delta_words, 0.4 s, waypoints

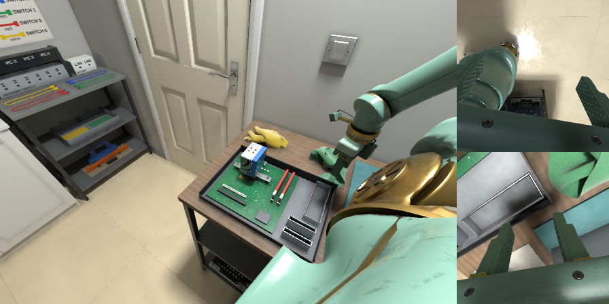R 337 429 391, 0 100 0, 79 0 61, 47. L -488 349 -322, 0 100 0, -69 -1 73, 110. Base. Head -43 43. Camera 567, 0 68 73, 100 0 0

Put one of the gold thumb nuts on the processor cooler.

R right 54 down 19 near 20 ccw 16 close 4 L right 0 B500500500
